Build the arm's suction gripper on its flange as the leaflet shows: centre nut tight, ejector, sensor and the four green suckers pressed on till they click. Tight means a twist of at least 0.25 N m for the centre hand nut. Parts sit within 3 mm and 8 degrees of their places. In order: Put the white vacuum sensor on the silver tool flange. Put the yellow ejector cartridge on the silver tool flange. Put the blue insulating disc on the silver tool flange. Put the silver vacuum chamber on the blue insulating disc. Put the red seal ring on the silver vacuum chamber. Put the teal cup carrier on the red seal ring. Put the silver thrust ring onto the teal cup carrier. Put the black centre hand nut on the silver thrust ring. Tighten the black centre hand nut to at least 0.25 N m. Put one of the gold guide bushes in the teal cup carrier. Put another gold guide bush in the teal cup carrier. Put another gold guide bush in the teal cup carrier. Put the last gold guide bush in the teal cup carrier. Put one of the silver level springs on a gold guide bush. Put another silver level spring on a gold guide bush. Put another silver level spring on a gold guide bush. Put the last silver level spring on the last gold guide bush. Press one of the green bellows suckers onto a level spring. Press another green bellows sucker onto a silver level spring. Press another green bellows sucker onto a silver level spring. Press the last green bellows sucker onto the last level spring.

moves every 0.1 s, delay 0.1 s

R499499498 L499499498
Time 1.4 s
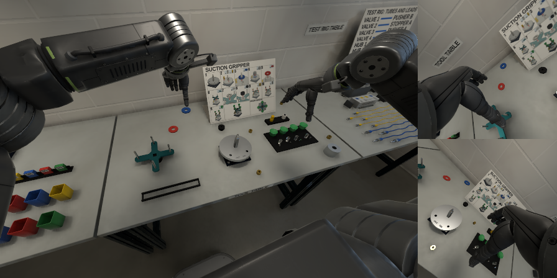C548 R567568346500600500465500594081t513490603i518589604m503589605r489590602l476588586e622555274 L479565360500600500535500406080t513510603i518411604m503410605r489410602l476412586e431525286 E480547

B501498500
B504492499
B508483498
B511475497
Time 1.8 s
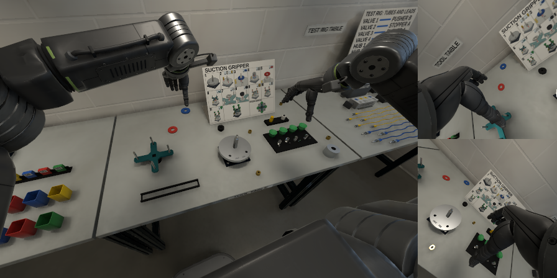C548 R567568346500600500465500594081t513490603i518589604m503589605r489590602l476588586e623556275 L480565360500600500535500406080t513510603i518411604m503410605r489410602l476412586e432525287 E480547

B515467496
R503501501 B518460495
B521455494
B523450494
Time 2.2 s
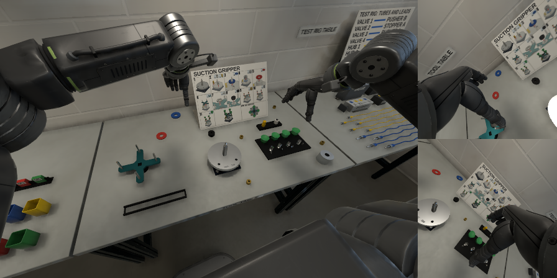C548 R567568346500600500465500594081t513490603i518589604m503589605r489590602l476588586e622555274 L479566360500600500535500406080t513510603i518411604m503410605r489410602l476412586e431525286 E480547

B524446494
B525444493
B526443493
B526443493
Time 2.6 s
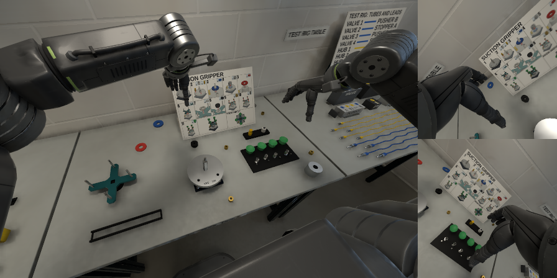C548 R567568346500600500465500594081t513490603i518589604m503589605r489590602l476588586e622555274 L479565360500600500535500406080t513510603i518411604m503410605r489410602l476412586e431525286 E480547

B525445493
B523448494
B522451494
B520456495
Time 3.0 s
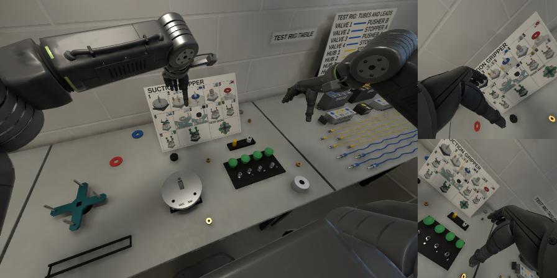C548 R566568346500600500465500594081t513490603i518589604m503589605r489590602l476588586e621555274 L479565360500600500535500406080t513510603i518411604m503410605r489410602l476412586e430525285 E480547

B517463495
B514470496
B510477497
B506485499
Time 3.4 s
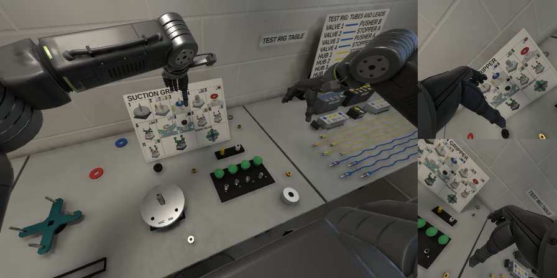C548 R566569345499600500465500594081t513490603i518589604m503589605r489590602l476588586e621555273 L479566359500600500535500406080t513510603i518411604m503410605r489410602l476412586e429525285 E480547

hold
hold
hold
hold
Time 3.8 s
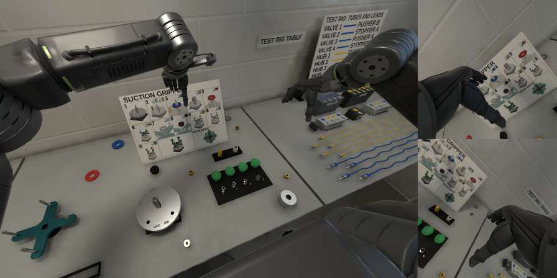C548 R566568346500600500465500594081t513490603i518589604m503589605r489590602l476588586e622555275 L479565360500600500535500406080t513510603i518411604m503410605r489410602l476412586e430525286 E480547

hold
hold
hold
hold
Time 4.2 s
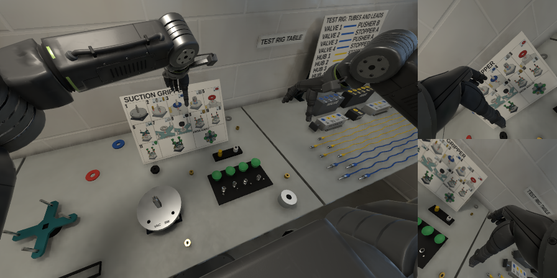C548 R567569346499600500465500594081t513490603i518589604m503589605r489590602l476588586e622555274 L479566360500600500535500406080t513510603i518411604m503410605r489410602l476412586e430525286 E480547

hold
hold
hold
hold
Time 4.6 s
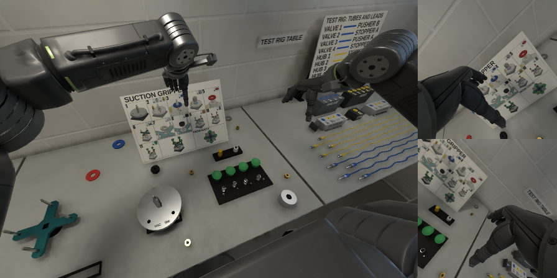C548 R567568346500600500465500594081t513490603i518589604m503589605r489590602l476588586e622555274 L479565360500600500535500406080t513510603i518411604m503410605r489410602l476412586e431525286 E480547

R500501498 L499501498
R499506498e500507501 L499506498e501508501
R499515498e500515501 L499515498e501516501
R499524499e500522500 L499525498e501524501
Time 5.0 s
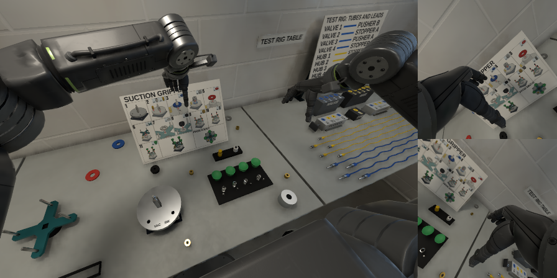C548 R567569346500600500465500594081t513490603i518589604m503589605r489590602l476588586e622556274 L479566360500600500535500406080t513510603i518411604m503410605r489410602l476412586e431525286 E480547

R499529499e500526499 L500529499e501528501
R499528499e500526499 L499528499e501528501
R499527498e500526500 L499527498e501527501
R499525498e500525500 L499525498e501527501
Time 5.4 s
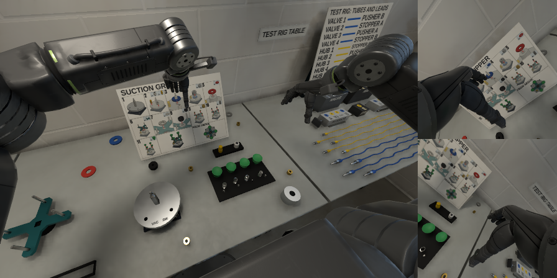C548 R567570346500600500465500594081t513490603i518589604m503589605r489590602l476588586e622556274 L479567360500600500535500406080t513510603i518411604m503410605r489410602l476412586e430526286 E480547

R499523498e500524501 L499524498e502526501
R500523499e500525501 L499523499e502526500
R500519499e499525503 L500519499e503524500
L500512498e503517500
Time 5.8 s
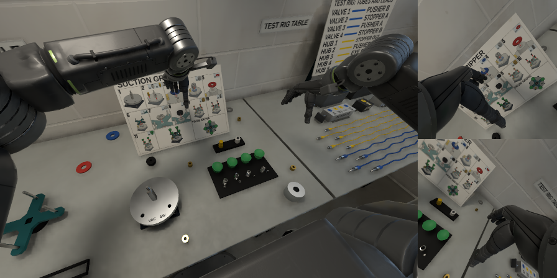C548 R567570346500600500465500594081t513490603i518589604m503589605r489590602l476588586e622556274 L479567360500600500535500406080t513510603i518411604m503410605r489410602l476412586e431526286 E480547

hold
R499501498 L499501498
hold
hold
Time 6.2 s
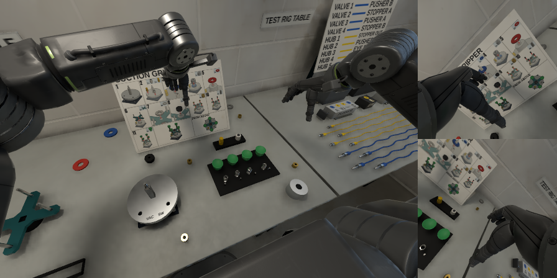C548 R567568346500600500465500594081t513490603i518589604m503589605r489590602l476588586e622556275 L479565360500600500535500406080t513510603i518411604m503410605r489410602l476412586e431525286 E480547

hold
E502501
E518509
E545522
E569533
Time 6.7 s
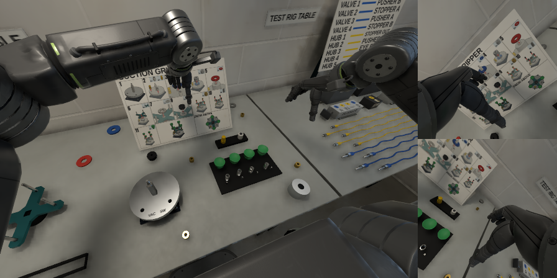C550 R574568342500600500471500596081t513490603i518589604m503589605r489590602l476588586e624555266 L488565362500600500529500404080t513510603i518411604m503410605r489410602l476412586e435524291 E484549

E575536
E559528
hold
hold
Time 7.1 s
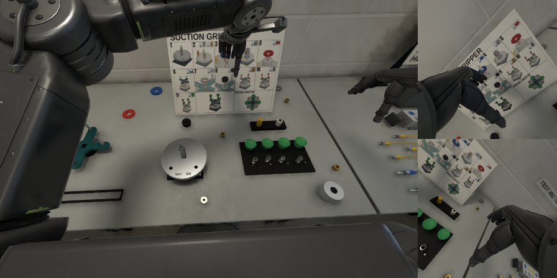C557 R601565320500600500498500600081t513490603i518589604m503589605r489590602l476588586e630553234 L523562362500600500502500400080t513510603i518411604m503410605r489410602l476412586e453522309 E499557

hold
hold
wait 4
Ri501500500r500491501l500498501
Rm501500500r500464495l502480506
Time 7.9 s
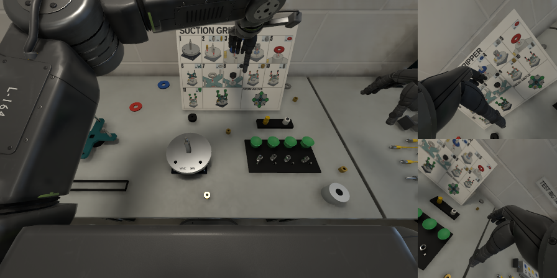C558 R603565318500600500500500600081t513490603i518589604m503589605r489588602l476587586e630553232 L526562362500600500500500400080t513510603i518411604m503410605r489410602l476412586e454522310 E500557

Ri502500500m502500500r502446473l505455497
Rr502456456l506448473
Rl504467460
Rl502489468
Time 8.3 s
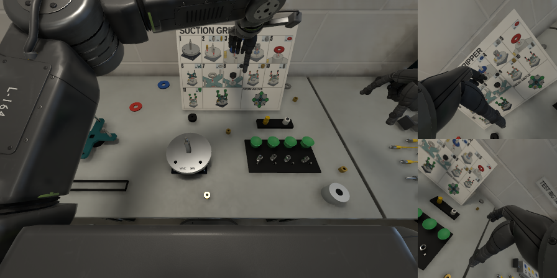C558 R603565318500600500500500600081t513490603i520589604m505589605r491533564l482532565e630553232 L526562362500600500500500400080t513510603i518411604m503410605r489410602l476412586e454522310 E500557

Rl500500488
Rr500500498l501500498
Rr500500498l500500498 L498499499
Rl500500498 L493499500499501500500
Rr500500498 L484499502498501499500
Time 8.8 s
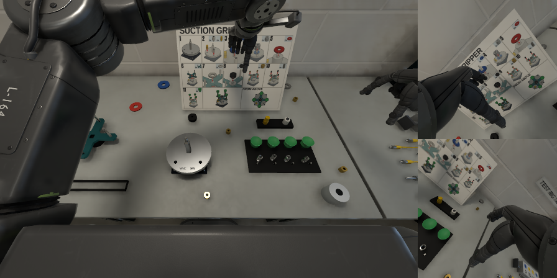C558 R603565318499600500500500600081t513489603i520589604m505589605r491533558l482532551e629553232 L525562362500600500500500400080t513510603i518411604m503410605r489410602l476412586e454522310 E500557

Rl500500499 L471499505496502499500
L458499508494504498500
Rr500501499 L445499509493505498500
L432500508492507497500
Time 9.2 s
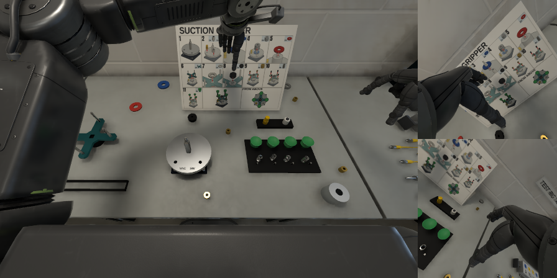C558 R603565318499600500499500600081t513489603i520589604m505589605r491533556l482532550e629553232 L514562364501600494496494400080t513510603i518411604m503410605r489410602l476412586e443524310 E500557

L421501505492508496500
L411501501492509495500
L403502495494510494500
L396503488495511494500
